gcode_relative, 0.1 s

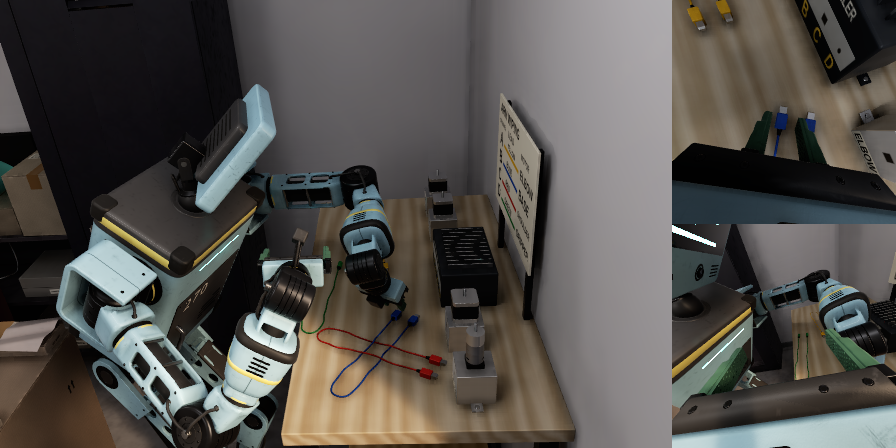R 415 -67 313, -41 89 -19, 91 41 -5, 110. L 535 167 50, 11 55 -83, 98 -21 0, 34. Base. Camera 950 -966 938, -39 79 -48, 91 40 -8

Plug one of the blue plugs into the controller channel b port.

T2 G91 G1 X0.0 Y0.2 Z-7.1 A0.0 B0.0 C0.3 S33.6
